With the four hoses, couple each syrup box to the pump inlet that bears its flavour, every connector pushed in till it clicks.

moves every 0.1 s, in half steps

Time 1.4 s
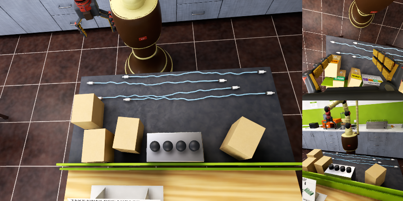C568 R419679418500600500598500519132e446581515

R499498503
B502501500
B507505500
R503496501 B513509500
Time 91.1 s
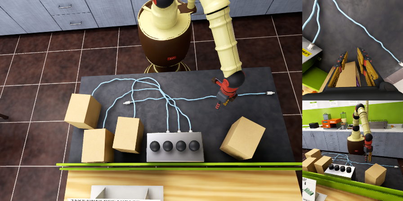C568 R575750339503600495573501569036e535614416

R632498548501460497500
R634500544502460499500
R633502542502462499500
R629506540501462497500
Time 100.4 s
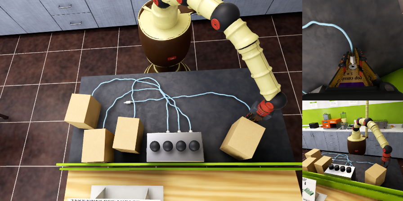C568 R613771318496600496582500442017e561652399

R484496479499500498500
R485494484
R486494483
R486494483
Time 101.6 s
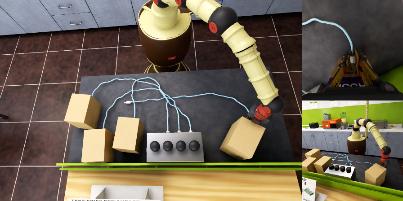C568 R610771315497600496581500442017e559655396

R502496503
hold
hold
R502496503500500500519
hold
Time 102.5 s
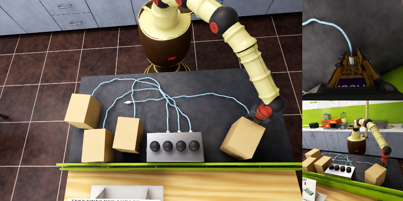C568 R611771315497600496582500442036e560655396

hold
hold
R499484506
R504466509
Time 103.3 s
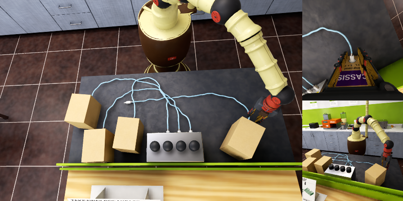C568 R614757321497600495580499440036e559642403

R408460565500520500500
R376474548500522500500
R360484534503522501500
R359488525503520501500
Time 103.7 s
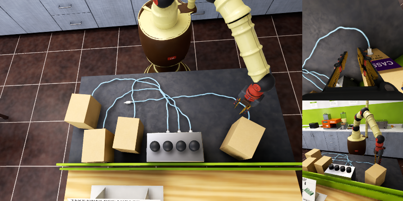C568 R592751332497600495571498429036e547624410

R362488523503520501500
R361486524501520502500
R359488525501522502500
R354492529501522502500
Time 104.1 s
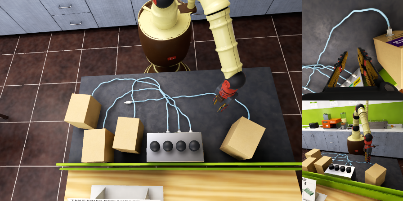C568 R564749337497600496560498420036e532614415

R355496530502520503500
R359496530502520503500
R362498526501520502500
R358500524501522502500
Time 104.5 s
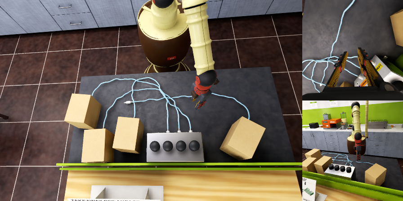C568 R535749343496600497548499412036e518608419

R353504524501522502500
R354504526501520502500
R359504525499520503500
R361502529499522503500
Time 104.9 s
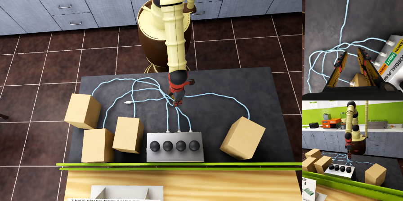C568 R506750348496600498534499406036e505605422

R361502529501522502500
R362498530501520502500
R363502528501520502500
R361508529499520503500
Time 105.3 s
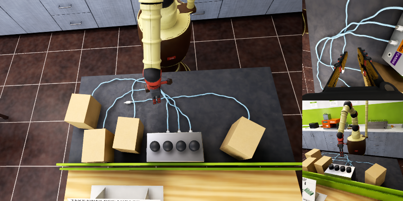C568 R478750354496600498520499402036e492604425

R361514529501520504500
R366514528501520504500
R378520525501520502500
R393532522501518502500
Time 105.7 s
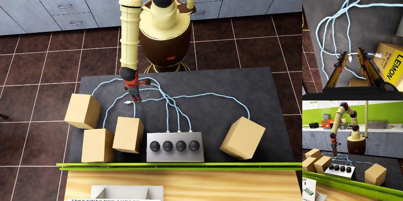C568 R451754360496600499505499400036e479606425

R416536517499514503500
R444532513499508503500
R469520508499504503500
hold
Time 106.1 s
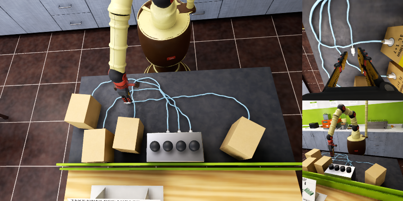C568 R438761362496600500498500400036e471611422

hold
R501496502
hold
hold
hold
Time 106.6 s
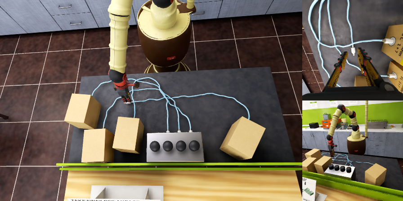C568 R438762362495600500498500400036e471611422

R503498501
R506498501
hold
hold
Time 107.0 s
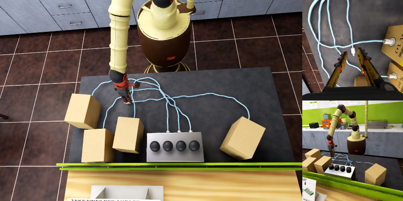C568 R438762362495600500498500400036e471611422

hold
R494516502500496500500
R486538500500492500500
R483562499500490500500
R486568497498490501500
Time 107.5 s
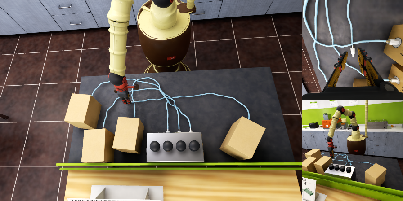C568 R436769362495600500503500400036e468616418

R496564501
R506552501
R517532503
R522514505
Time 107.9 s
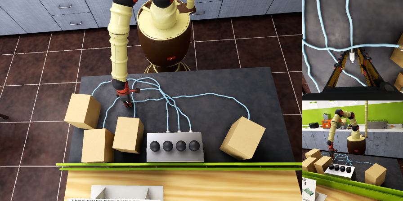C568 R436781361495600499505500400036e466624413

R519504507500500500464
hold
hold
hold
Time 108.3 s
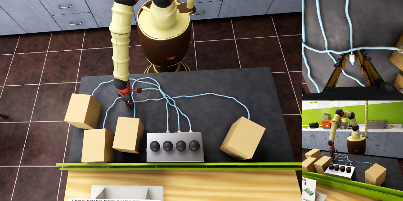C568 R438781361495600498505499400034e467624413

hold
hold
hold
hold
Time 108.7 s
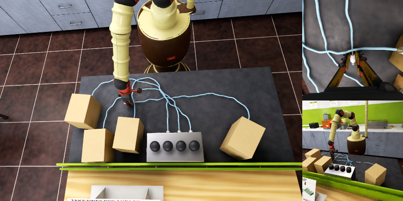C568 R438781361495600498505499400018e467624413

hold
hold
R507480503503498501500
R511458498503496501500
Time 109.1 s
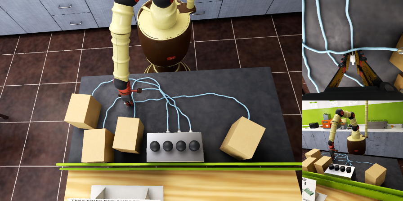C568 R438780361495600499506500400017e467623413

R517428489500492500500
R524418489500488500500
R521428489500486500500
R516448492502488499500
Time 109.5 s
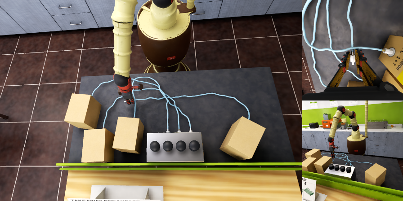C568 R442766359494600499513499401017e472614419

R508472495502492499500
hold
hold
hold
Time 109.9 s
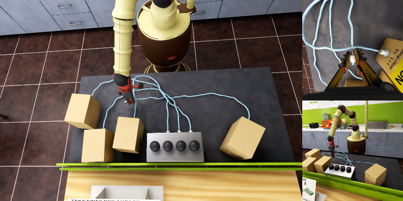C568 R443763358495600499517500401017e473613419

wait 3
R502496503
hold
hold
R512476497499492498500
R524456489499482498500
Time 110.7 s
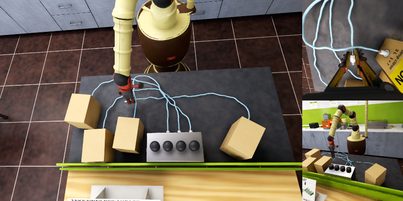C568 R444762358495600499519500402017e474612420

R539430479500468500500
R551416472500456500500
R555412464500446500500
R557424463501442497500
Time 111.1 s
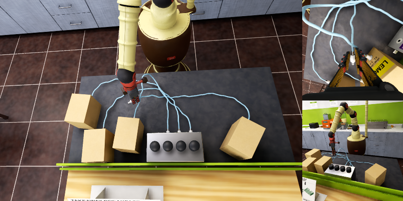C568 R453747352494600497546500411017e481605425

R559450462501440497500
R559476459501440497500
R560512461500440500500
R560540461500440500500
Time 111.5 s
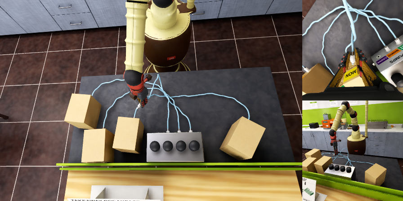C568 R465742343497600496579500439017e486604423

R558572464499440498500
R555590464497440499500
R554602462497444499500
R551598457497450499500
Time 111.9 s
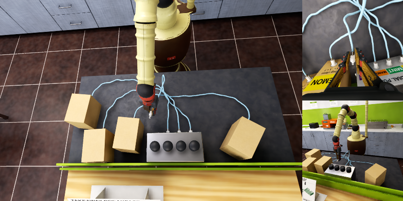C568 R476760335499600495597500477017e489615410

R534572446497464499500
R516540440497476499500
R503514446497488499500
R500504460
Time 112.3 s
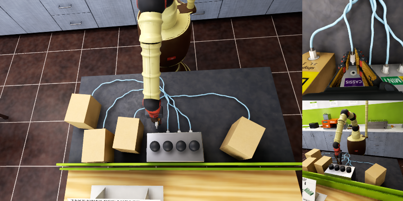C568 R481771323500600495600500497017e490626400

R500498478
hold
hold
hold
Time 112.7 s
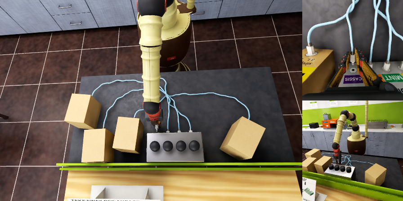C568 R481771320500600494600500497017e490627398

hold
R499508506
R499520510
R500532512
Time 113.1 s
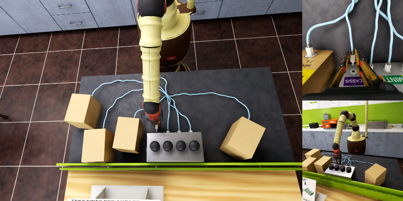C568 R481773321500600494600500497017e490629398

R500532507
R499530503
R501522502500500500514
R503510501500500500507
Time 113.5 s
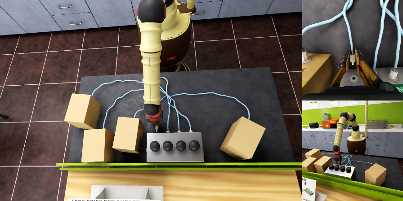C568 R480780321500600495600500497017e490633395

hold
hold
hold
hold
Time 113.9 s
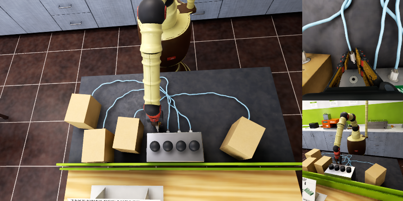C568 R481780321500600495600500497024e490633395

hold
hold
hold
hold
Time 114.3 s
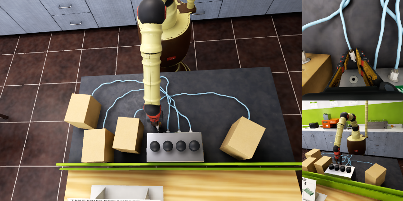C568 R481780321500600495600500497024e490633395

R500494514
R502492525500500500476
R501492521
R501492509
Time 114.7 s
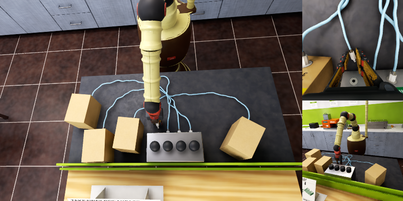C568 R481780324500600494600500497023e490631397

hold
hold
hold
hold
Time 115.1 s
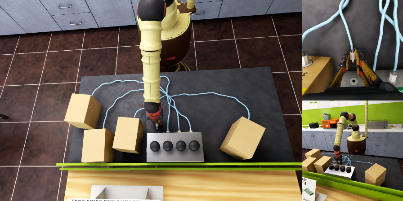C568 R481780324500600495600500497017e490631397

hold
R502498503
R501502502
R501508502
R501508502
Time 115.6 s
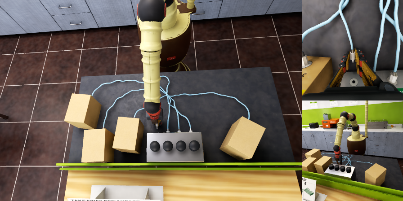C568 R481780324500600495600500497017e490632396

R501510502
R501510502500500500500
hold
hold
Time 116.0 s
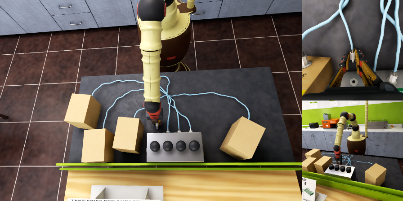C568 R481781324500600494600500497017e490632396

R501490502
R500470500
R499446491
R500434486
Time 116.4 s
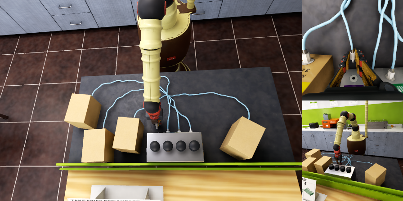C568 R481776323500600494600500497017e490629398

R498452475
R497478471
R499498479
hold
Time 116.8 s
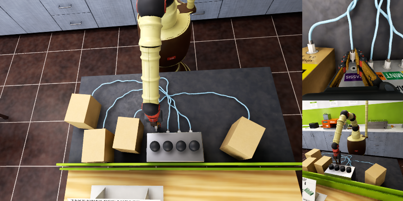C568 R480770318500600495600500497017e490629397

hold
R499492503
hold
hold
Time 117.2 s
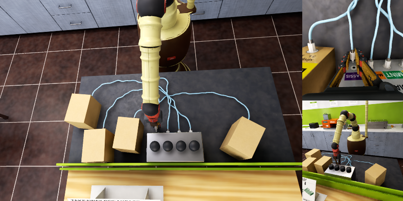C568 R480770318500600494600500497017e490628397

R502508513
R502518525
R500530526
R501534516
